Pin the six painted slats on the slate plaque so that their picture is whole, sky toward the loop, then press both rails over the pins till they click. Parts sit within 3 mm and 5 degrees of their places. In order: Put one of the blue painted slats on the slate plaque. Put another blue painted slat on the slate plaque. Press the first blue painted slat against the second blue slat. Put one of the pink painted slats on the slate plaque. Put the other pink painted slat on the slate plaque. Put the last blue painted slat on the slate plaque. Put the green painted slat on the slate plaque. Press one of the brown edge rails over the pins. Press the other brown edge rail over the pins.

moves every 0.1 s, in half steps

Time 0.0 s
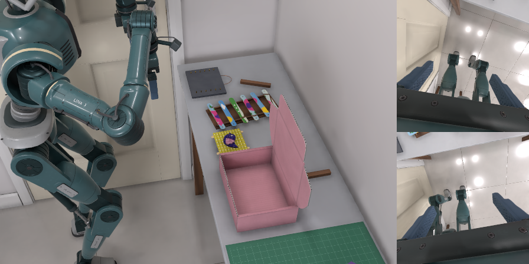C544 R459717523500600501523500403110e449695457 L436727596500600500524500403110e391623630

hold
R500496500 L500496500
R500484500e500484500 L500484500e500484500
R500468500e500466500 L500468500e500466500
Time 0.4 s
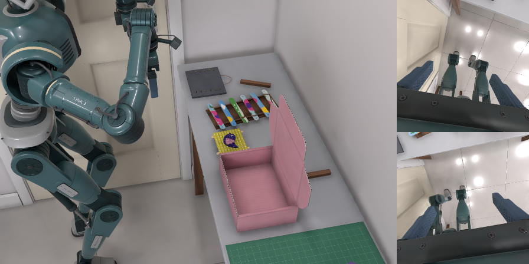C544 R459714523500600501523500403110e449694457 L436725596500600500524500403110e391622630

R500454500e500456500 L500454500e498456501
R500450500e501454502 L500450500e495456503
R500450500e501456502 L500450500e495458503
R500458500e500460500 L500458500e499460502
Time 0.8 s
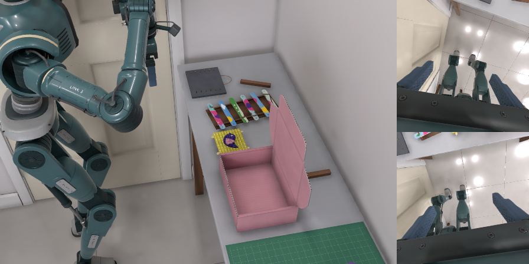C544 R459704523500600501523500403110e449684457 L436714596500600500524500403110e390613630

R500460500e500460500 L500460500e500460500
R500462500e500460500 L500462500e500460500
R500464500e500462500 L500464500e502460499
R500464500e500462500 L500464500e502460499
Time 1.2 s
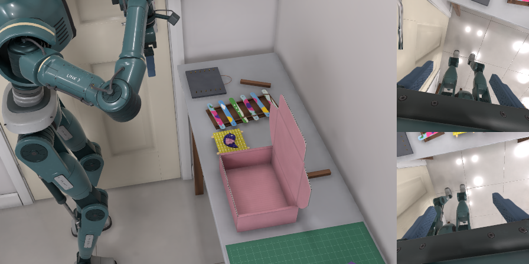C544 R459695523500600500523500403110e449675457 L436706596500600500524500403110e390604630

R500468500e499462498 L500468500e505460497
R500482500e499474498 L500482500e507472496
hold
hold
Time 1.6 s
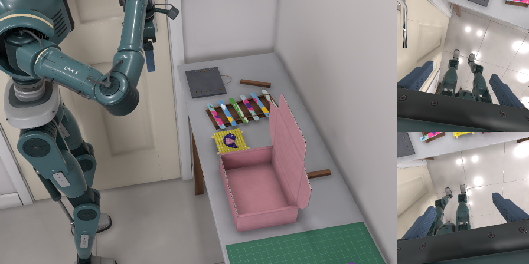C544 R459692523500600501523500403110e449670457 L436703596500600500524500403110e391598630

hold
hold
hold
B501499500
B503496500
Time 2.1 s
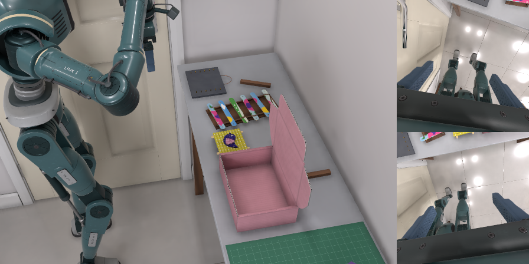C544 R459692523500600500523500403110e449670457 L436702595500600500524500403110e391598630

B507492500
B510487500
B513483500
B516480500
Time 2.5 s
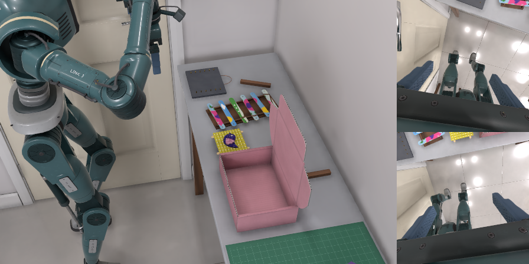C544 R465692519500600500523500403110e454670453 L441702591500600500524500403110e396598626

B519477500
B521473500
B523470500
B526467500
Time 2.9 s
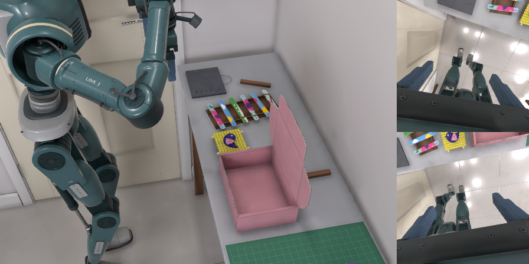C544 R476692510500600500523500403110e466670444 L453702582500600500524500403110e408598616

B527466500
B529464500
B529463500
B530462500
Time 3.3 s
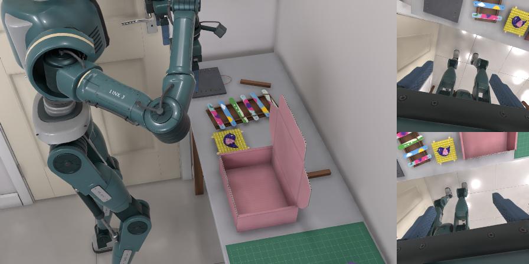C544 R492692498500600500523500403110e482670431 L469702570500600500524500403110e423598604

B530462500
B530463500
B529464500
B529464500
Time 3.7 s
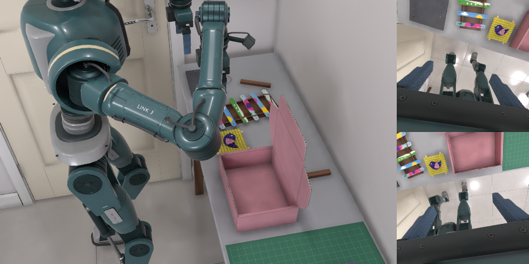C544 R508692485500600500523500403110e498670418 L485702557500600500524500403110e440598591

B527465500
B525468500
B524470500
B522472500
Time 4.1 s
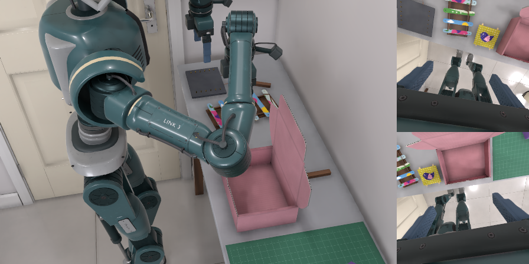C544 R523692474500600501523500403110e512670407 L500702546500600500524500403110e454598580

B519475500
B516479500
B514484500
B511488500
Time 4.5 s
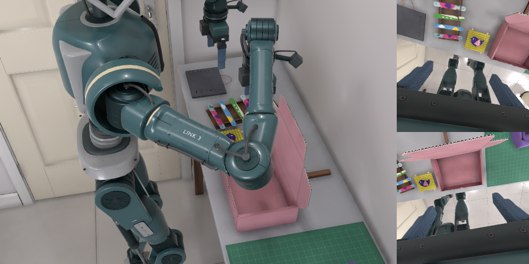C544 R532692466500600501523501403110e522670400 L509702538500600500524501403110e464598572

B507491500
B504494500
hold
hold
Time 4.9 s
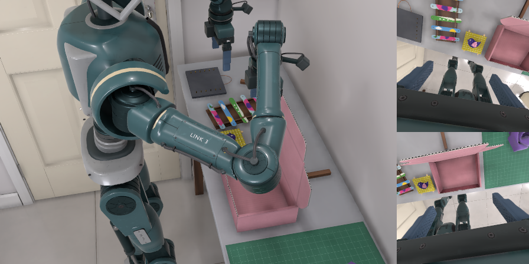C544 R535692464500600501523501403110e525670397 L512702536500600500524501403110e467598570

B500499500
B502498500
B503497500
B503496500
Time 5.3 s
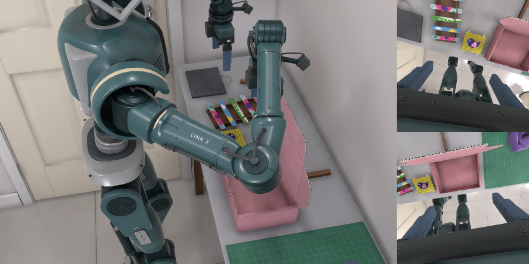C544 R536692463500600501523500403110e525670397 L512702536500600500524500403110e467598570

B503496500
B504495500
B504495500
B505494500
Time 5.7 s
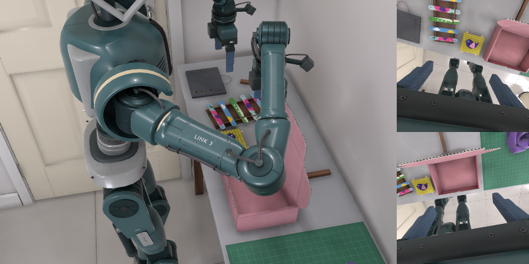C544 R538692462500600500523500403110e527670395 L514702534500600500524500403110e469598568

R500500500 B505494500
B505493500
B506493500
B506492500
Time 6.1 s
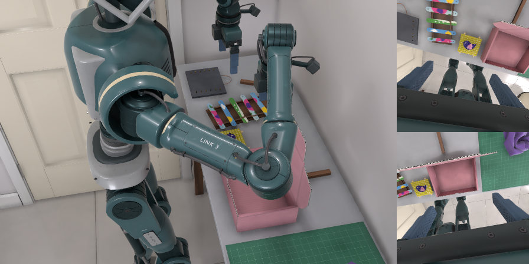C544 R540692460500600501523500403110e530670393 L517702532500600500524500403110e472598566

B506492500
B506492500
B507492500
B507491500
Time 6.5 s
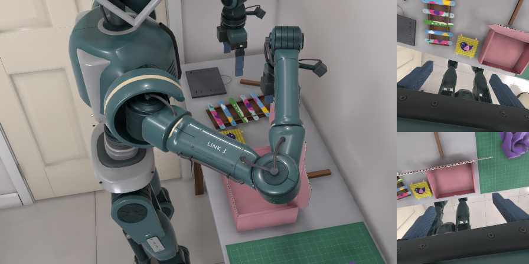C544 R544692457500600501523500403110e534670390 L521702529500600500524500403110e476598563

B507491500
B507492500
B506492500
B506492500
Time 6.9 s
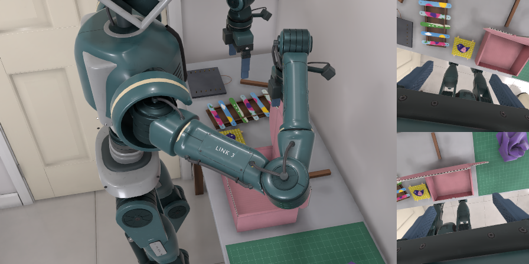C544 R548692454500600501523500403110e538670387 L525702526500600500524500403110e479598560

B506492500
B506493500
B506493500
B506493500
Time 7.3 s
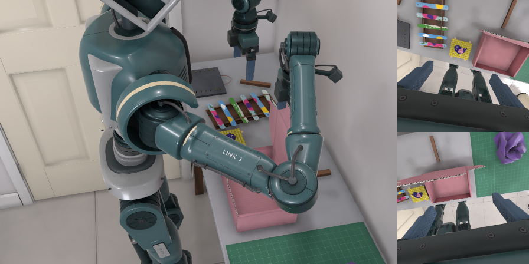C544 R551692451500600501523501403110e541670385 L528702523500600500524500403110e483598558

B505493500
B505494500
B504495500
B504495500
